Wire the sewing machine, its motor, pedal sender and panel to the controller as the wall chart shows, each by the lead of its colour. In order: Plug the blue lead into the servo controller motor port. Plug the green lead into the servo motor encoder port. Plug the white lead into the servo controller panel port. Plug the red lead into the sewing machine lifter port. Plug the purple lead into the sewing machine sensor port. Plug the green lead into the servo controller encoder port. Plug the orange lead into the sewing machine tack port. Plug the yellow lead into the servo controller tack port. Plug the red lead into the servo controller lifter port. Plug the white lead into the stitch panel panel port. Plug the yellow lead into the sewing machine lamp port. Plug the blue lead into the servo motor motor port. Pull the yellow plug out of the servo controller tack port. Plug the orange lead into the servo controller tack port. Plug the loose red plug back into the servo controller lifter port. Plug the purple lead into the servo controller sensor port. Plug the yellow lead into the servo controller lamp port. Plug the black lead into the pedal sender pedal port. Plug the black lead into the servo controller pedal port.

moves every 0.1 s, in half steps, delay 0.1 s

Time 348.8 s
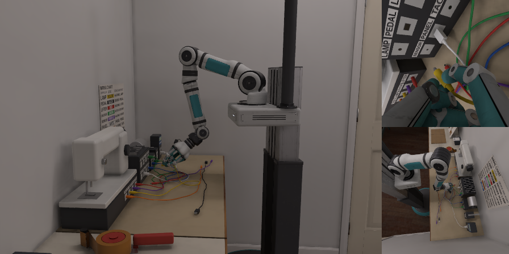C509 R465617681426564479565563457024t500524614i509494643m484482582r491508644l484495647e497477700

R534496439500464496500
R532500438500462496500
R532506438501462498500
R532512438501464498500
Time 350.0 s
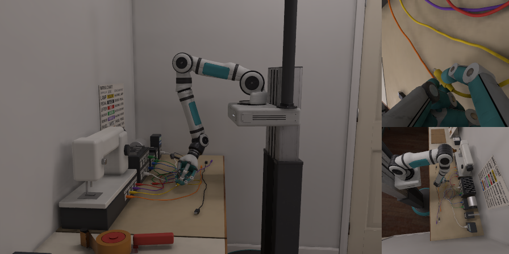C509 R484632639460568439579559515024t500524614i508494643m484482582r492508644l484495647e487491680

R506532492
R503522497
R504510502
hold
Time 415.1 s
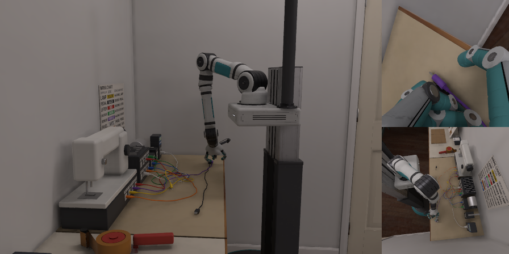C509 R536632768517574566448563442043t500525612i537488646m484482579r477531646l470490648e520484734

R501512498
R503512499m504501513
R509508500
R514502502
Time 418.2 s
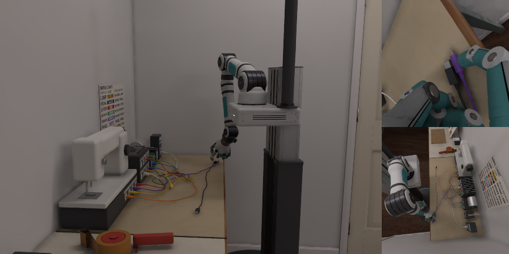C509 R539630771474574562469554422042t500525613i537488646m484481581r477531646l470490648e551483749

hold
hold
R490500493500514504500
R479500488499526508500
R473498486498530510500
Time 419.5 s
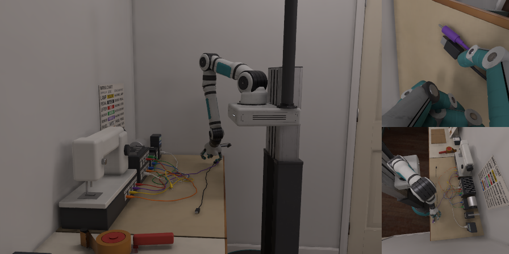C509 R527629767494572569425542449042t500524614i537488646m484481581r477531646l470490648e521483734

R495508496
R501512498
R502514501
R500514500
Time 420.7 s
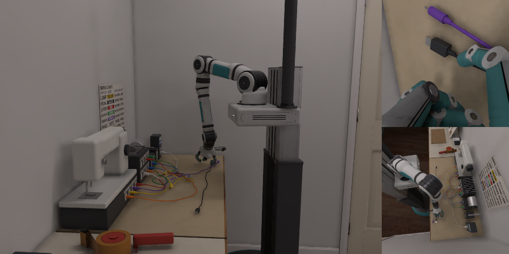C509 R520634766497573569422541453042t500524613i536487646m484481581r477531646l470490648e515487731

R480498504
R481498503
R482496501
R494482499
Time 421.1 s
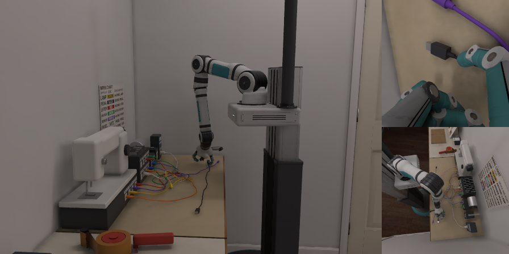C509 R515634767497573569422541453042t500524613i537487646m484481581r477531646l470490648e513486729

R509470500498502499500
R521476503497508492500
R525492507496514485500
R526500510497516483500
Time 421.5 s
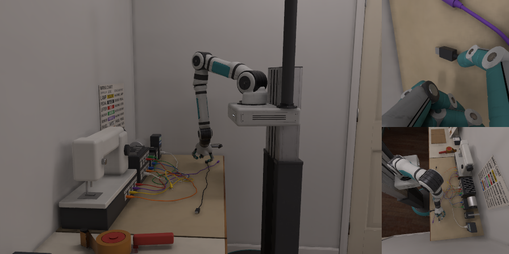C509 R518630768502574568422543455042t500524614i537488646m484481581r477531646l470490648e514482728

R526498510495518482500
R528498510495518482500
R526500511495516482500
R517500506497510488500
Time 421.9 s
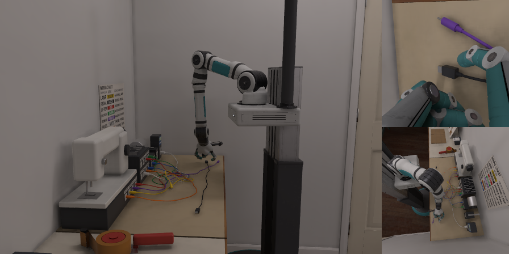C509 R523630770518575564422551462042t500524613i537488646m484481581r477531646l470490648e514481727

hold
hold
hold
R519498502m501500502
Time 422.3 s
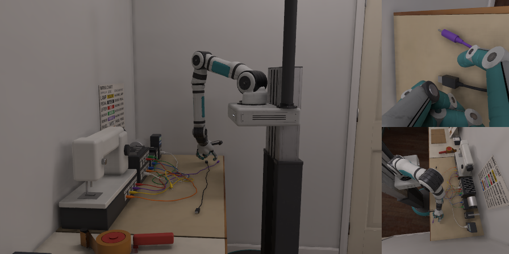C509 R525630770524574562424554465042t500524614i537488646m484481581r477531646l470490648e514482727

R540498505
R552500506
R552500506m500500502
R545500507
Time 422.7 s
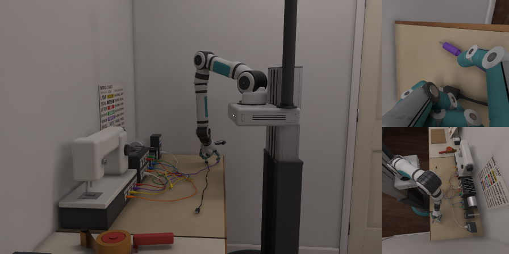C509 R533630772524574562424554465042t500525612i537488646m484482580r477531646l470490648e519482732

R537500506m500500502
R522500501
Rm500500502
R501498498
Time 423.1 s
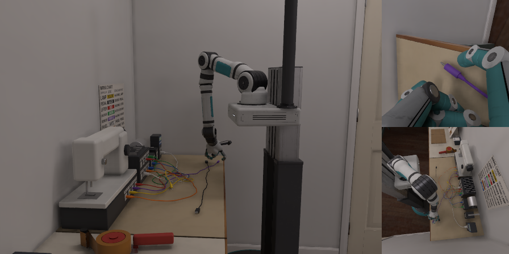C509 R539630773524575562424554465043t500525612i537488646m484482578r477531646l470490648e523482735

Rm500500502
Ri499501500r500499500l502501499
hold
Ri498501500r501498500
hold
Ri498501500l501500500
Rr501499500
Ri498501500
Rm500500502r501499500
Ri498500500
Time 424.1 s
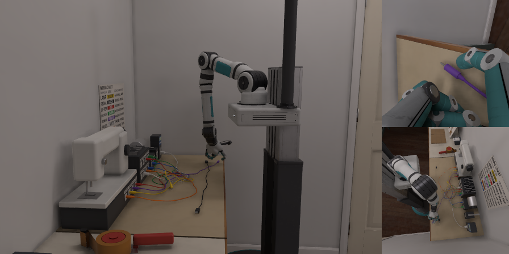C509 R539630773524574562424554465041t500526611i533489646m484482578r479529646l473491647e522482735

Rm500500502r501499500
Ri498500500
Ri498501499r501499499
Rr501499499
R500502500i490504496m502500509r506491496
R500522500502498501500i490503496r506492496
R499540502i490503496r506492496
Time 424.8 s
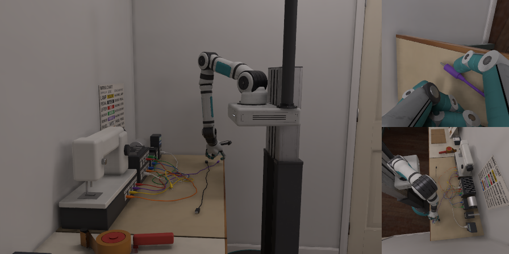C509 R539632773524574563424554465035t500526612i524492643m484481579r484522643l473491647e522484736

R501540503500498500500i490503495m503500509r506492495
R501526503i491503495r506492495
R500514500i491503495r506492495
R501510498i491503494m503500509r506493494
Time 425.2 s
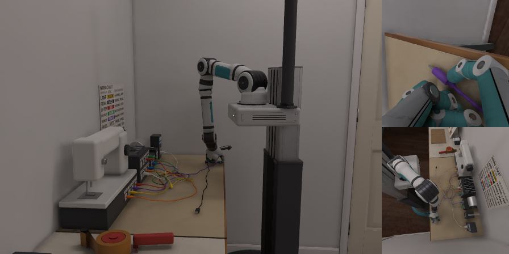C509 R539639774524574563424554464028t500525612i514495638m484481580r491513638l473491647e521491737

R501508498i491503494m503500509r505493494
R501508498i492503494r505493494
Ri492503494r505494494
Ri493504494r507495494
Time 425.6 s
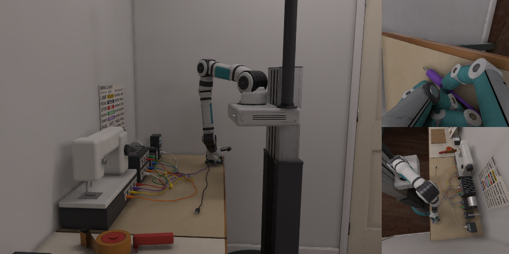C509 R538640773523574563424554464024t500525612i507496633m484481580r493507633l473491647e521492738

R503496499
R503490499
R501482498r506496495
R502478496
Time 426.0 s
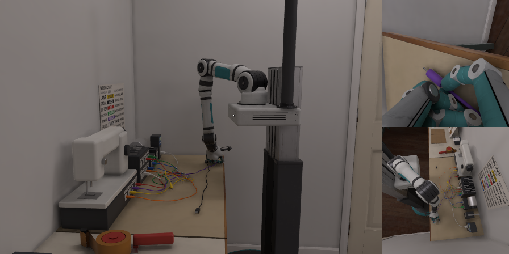C509 R539639773523574563424554464023t500525612i507496633m484481580r493507633l473491647e521490737

R501474498
R500472500
R501482498
R501492498
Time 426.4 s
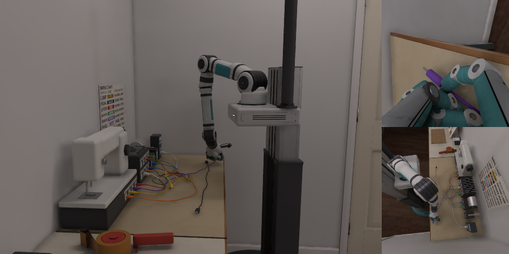C509 R538634773523574563424554464023t500525612i507496633m484481580r493507633l473491647e522486736

hold
hold
R494482495m504502513
R483464488
R466454474500496500500
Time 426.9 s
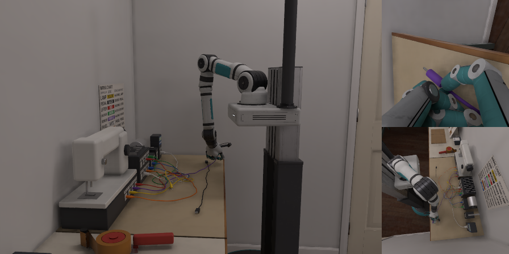C509 R538633773524574563424554464023t500525613i507496633m484481580r493507633l473491647e522484736

R451454458500490500500
R440456442499478502500
R435460434499468502500
R435466429498462499500
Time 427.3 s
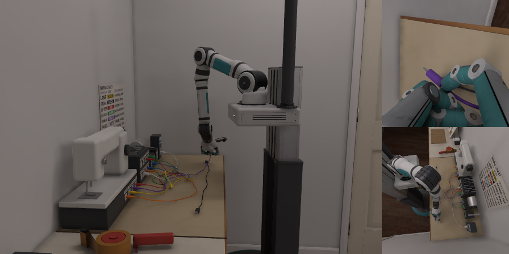C509 R526622763516575565428554455023t500525613i507496633m484481581r493507633l473491647e514473722

R440472429498462499500
R446478430497462501500
R451484428497462501500
R454486431497460501500
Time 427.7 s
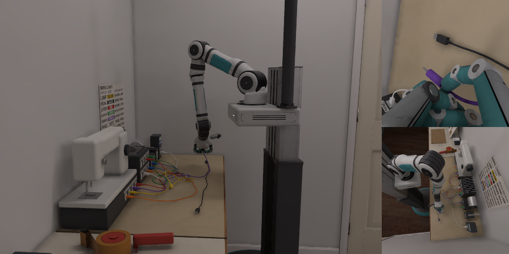C509 R512617748498575566444553437023t500525613i507496633m484481580r494507633l473491647e507468710

R454486436499460502500
R456488436499462502500
R459490435498462499500
R461490434498460499500
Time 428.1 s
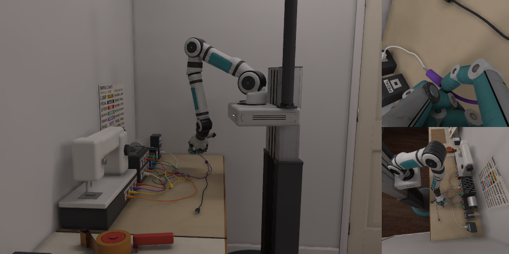C509 R502614734479576562464553423023t500525613i507496633m484481581r494507633l473491647e503466699

R461492434497460501500
R462492433497462501500
R461492434498462499500
R464496433498460499500
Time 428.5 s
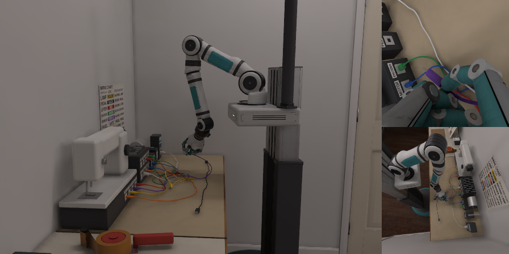C509 R493613719463577553488552416023t500525613i507496633m484481580r494507633l473491647e500464690

R464500433498460499500
R462504433498462499500
R460506434498462499500
R459508431498460499500
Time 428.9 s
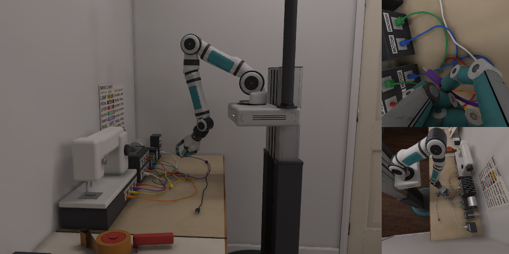C509 R485613706452577542510552415023t500525613i507496633m484482581r494507633l473491647e499464684

R457510430498460499500
R453516429498462499500
R449520429498462499500
R445526427498460499500
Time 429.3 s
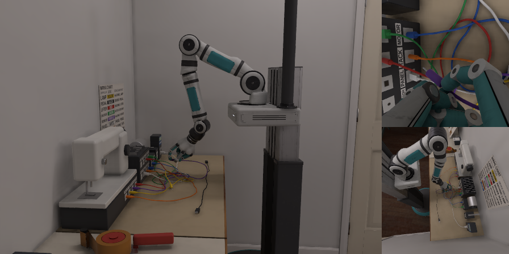C509 R475616691443578526534551421023t500525613i507496633m484481581r494507633l473491647e496466676

R440530429498462499500
R438534439498470499500
R437538450498480499500
R442538467
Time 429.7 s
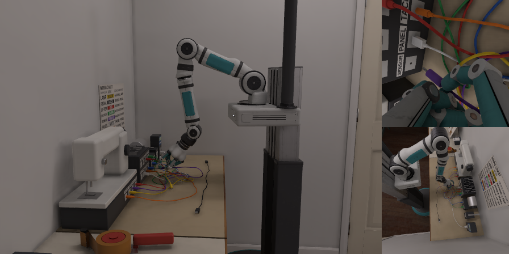C509 R460623674439579509555550433023t500524613i507496633m485482581r494507633l473491647e492474667

R449534482
R461522494
R474512499
R488504501
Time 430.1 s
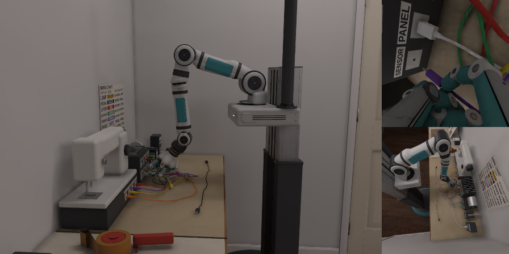C509 R450630670439579508556550434023t500525613i507496633m484481581r494507633l473491647e490479665

hold
hold
hold
hold
R501498503
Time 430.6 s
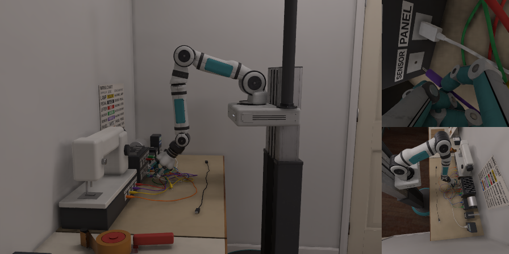C509 R449631670439579508556550434023t500524613i507496633m485482581r494507633l473491647e490479665

R502498505
hold
hold
hold
R497500501500498504500
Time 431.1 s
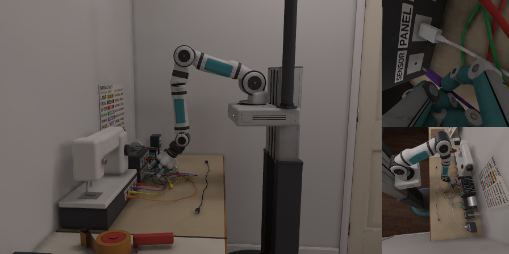C509 R449631670439579508556550434023t500524613i507496633m485481581r494507633l473491647e490479666

R493500501501498507500
R490502502500500509500
R491502500500500509500
R491502500
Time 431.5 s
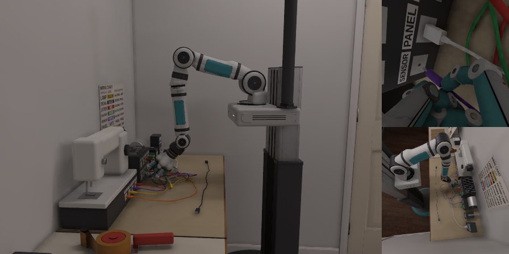C509 R447631670435575508554553435022t500524613i507496633m485482581r494507633l473491647e489482666

R490500502
R492498503
R494496504
R493496501
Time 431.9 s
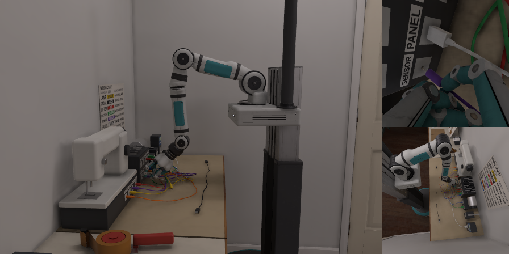C509 R444631671434575508554554435023t500524613i507496633m485482581r494507633l473491647e489482666

R493496501
R490496502
R490496502
hold
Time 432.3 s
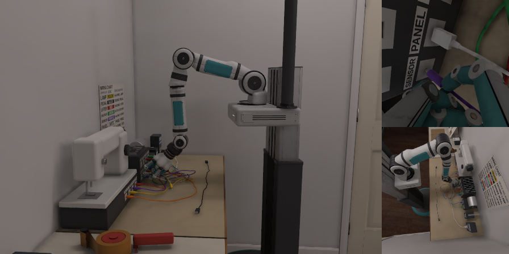C509 R443631671434575508554554435023t500524613i508497633m485482581r494508633l473491647e489482666

R495498502
hold
hold
R492498503499488506500
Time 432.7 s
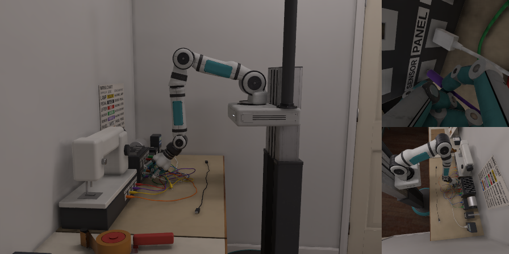C509 R442631671434575508554554435023t500524613i508497633m485482581r494508633l473491647e489482666

R488498503500474511500
R482496505500466511500
R480496504499468513500
R479494504500474511500i493501496
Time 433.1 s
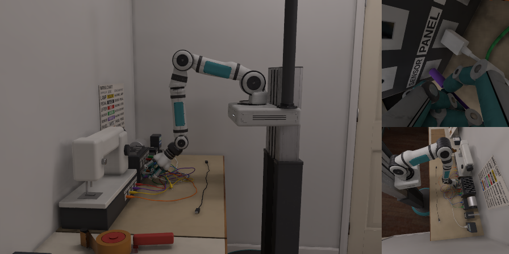C509 R441631671429570494562557447024t500524614i508500632m485481581r494510634l473491647e488485675

R479494504499482508500
R480492504i493499497
R482492505498496504500i493497497r506492493
R484496502i493496498
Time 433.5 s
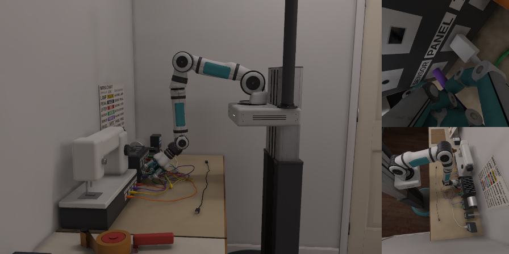C509 R440630671428569488565559451025t500524613i509502631m485482581r493511634l473491647e488486678

R485500500
hold
R487498501
R494498499
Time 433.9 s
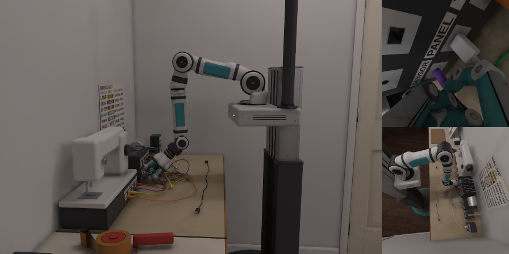C509 R440631671428569487565559452025t500524614i508500631m485481581r493511634l473491647e488486679

R500498500
R504500500
R506500501
R504498500
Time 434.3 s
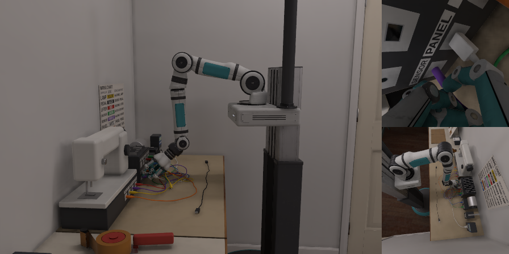C509 R440631671428568487564559451024t500524613i507497632m485482581r492508634l473491647e488486679

hold
hold
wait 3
R504498500i496501498m501500503r504497496
R506498501
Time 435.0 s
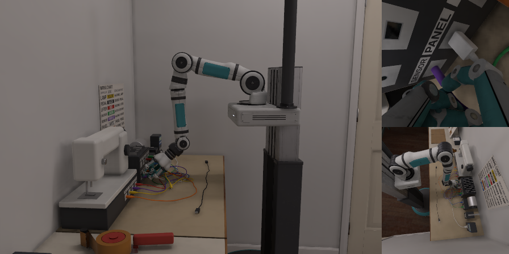C509 R441631671428568487564559451024t500524614i507497633m485482581r492508634l473491647e488486679

R509498500
R508498501i496502497m501500503
R508498501i496502496
Ri497502497m501500503r503499498
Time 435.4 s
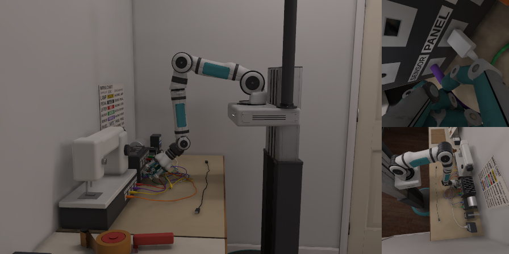C509 R441631671428568487564559452024t500525612i507496633m485482579r492508633l473491647e488486679

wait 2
Ri501500500m501500503r499501500
hold
Ri502500501m501500503r501502500
Ri503500502r500503502
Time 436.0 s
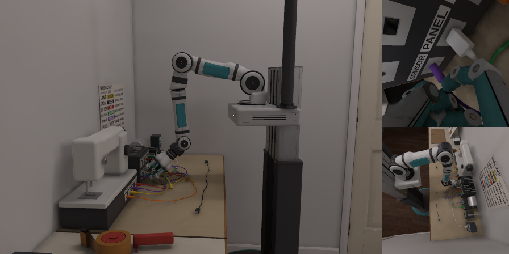C509 R442631671428568487564559452024t500525612i508497633m485482579r492509633l473491647e488486679

hold
Ri503500502
Ri502499502r499502502
Ri502499502r499502502
Ri502499502r499502502
Ri503499502m501500503r499502502
Rr499502502
Ri503499502r498502502
R504496502
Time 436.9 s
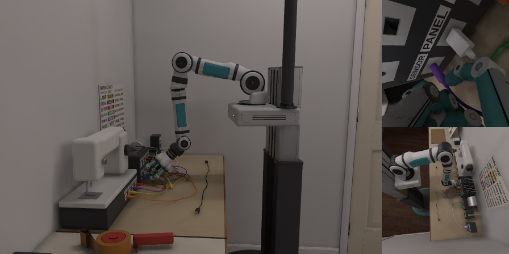C509 R442631671428568487564559452027t500525611i513495637m485483578r490514638l473491647e488486679

R516486498i503499502r498502502
R528474497500498500500
R528470495500488500500i503499502r499502502
R524472495501478498500r499502502
